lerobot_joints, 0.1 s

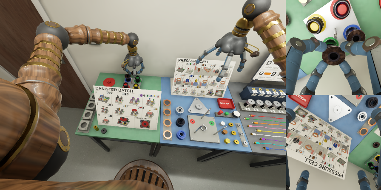R joints 35 74 -63 90 72 -116 -43, 751 -215 1235, 0 0 -100, 0 100 0, 195, tips 0 -110 179, 109 0 179, 0 109 179, -109 0 179. L joints 41 90 -114 79 95 -67 -28, 774 311 993, -1 0 -100, -42 91 1, 48, tips 0 34 178, 33 0 177, 0 -33 178, -34 0 178. Torso joints 481. Base. Camera 109 23 1714, 54 18 -82, 31 -95 0
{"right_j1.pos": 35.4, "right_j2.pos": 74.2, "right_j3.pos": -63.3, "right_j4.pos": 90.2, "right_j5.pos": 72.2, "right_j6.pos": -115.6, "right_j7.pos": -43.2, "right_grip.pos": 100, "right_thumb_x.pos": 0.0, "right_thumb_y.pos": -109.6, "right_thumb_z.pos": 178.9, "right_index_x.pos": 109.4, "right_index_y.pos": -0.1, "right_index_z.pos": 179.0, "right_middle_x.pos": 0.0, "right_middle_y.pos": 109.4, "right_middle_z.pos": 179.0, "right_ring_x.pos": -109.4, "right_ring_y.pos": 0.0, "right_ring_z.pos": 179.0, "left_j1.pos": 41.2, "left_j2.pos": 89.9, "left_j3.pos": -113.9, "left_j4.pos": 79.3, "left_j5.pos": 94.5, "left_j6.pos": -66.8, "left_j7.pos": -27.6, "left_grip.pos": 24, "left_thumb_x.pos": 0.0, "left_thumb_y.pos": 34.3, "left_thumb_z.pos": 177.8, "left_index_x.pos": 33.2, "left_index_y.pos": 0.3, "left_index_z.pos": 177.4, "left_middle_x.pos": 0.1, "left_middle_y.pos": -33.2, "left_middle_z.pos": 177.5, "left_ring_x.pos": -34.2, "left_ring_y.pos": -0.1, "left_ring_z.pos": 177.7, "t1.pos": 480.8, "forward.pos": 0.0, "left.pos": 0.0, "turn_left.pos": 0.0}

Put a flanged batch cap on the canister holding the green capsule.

{"right_j1.pos": 35.5, "right_j2.pos": 74.0, "right_j3.pos": -63.4, "right_j4.pos": 90.4, "right_j5.pos": 72.2, "right_j6.pos": -115.5, "right_j7.pos": -43.1, "right_grip.pos": 100, "right_thumb_x.pos": 0.0, "right_thumb_y.pos": -109.6, "right_thumb_z.pos": 178.9, "right_index_x.pos": 109.3, "right_index_y.pos": -0.1, "right_index_z.pos": 179.0, "right_middle_x.pos": 0.0, "right_middle_y.pos": 109.3, "right_middle_z.pos": 179.0, "right_ring_x.pos": -109.3, "right_ring_y.pos": -0.1, "right_ring_z.pos": 179.0, "left_j1.pos": 37.9, "left_j2.pos": 87.4, "left_j3.pos": -114.6, "left_j4.pos": 74.8, "left_j5.pos": 93.5, "left_j6.pos": -65.4, "left_j7.pos": -28.0, "left_grip.pos": 17, "left_thumb_x.pos": 0.0, "left_thumb_y.pos": 21.6, "left_thumb_z.pos": 172.2, "left_index_x.pos": 15.6, "left_index_y.pos": 0.3, "left_index_z.pos": 169.4, "left_middle_x.pos": -0.5, "left_middle_y.pos": -14.5, "left_middle_z.pos": 169.4, "left_ring_x.pos": -15.3, "left_ring_y.pos": -0.3, "left_ring_z.pos": 169.5, "t1.pos": 483.1, "forward.pos": 0.1, "left.pos": 0.0, "turn_left.pos": 0.0}
